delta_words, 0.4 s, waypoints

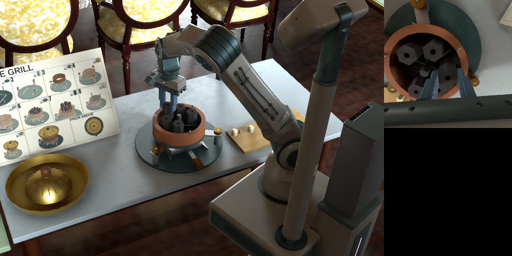R -45 1116 1479, 0 100 0, -83 -1 56, 31. Base. Camera 1259, 2 63 77, 100 -3 0

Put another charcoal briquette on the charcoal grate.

R down 8 tipaway 0 close 5 B500500500
